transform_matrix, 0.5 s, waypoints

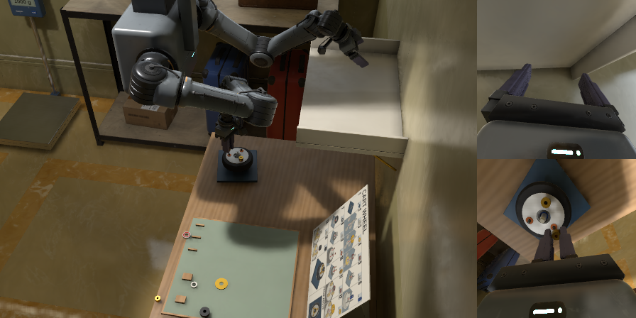R 203 45 113, 0 0 -100, -43 -90 0, 17. L 662 243 462, 59 38 -71, -22 92 31, 94. Base. Camera 529 -1406 1459, -14 71 -69, 98 18 -2
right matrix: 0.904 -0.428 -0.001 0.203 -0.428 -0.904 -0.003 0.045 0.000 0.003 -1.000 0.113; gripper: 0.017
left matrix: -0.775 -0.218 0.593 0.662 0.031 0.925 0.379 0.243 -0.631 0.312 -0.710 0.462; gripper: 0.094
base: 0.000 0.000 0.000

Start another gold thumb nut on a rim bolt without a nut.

right matrix: 0.904 -0.428 -0.001 0.204 -0.428 -0.904 -0.001 0.048 0.000 0.001 -1.000 0.104; gripper: 0.009
left matrix: -0.775 -0.217 0.593 0.662 0.031 0.925 0.379 0.243 -0.631 0.312 -0.710 0.462
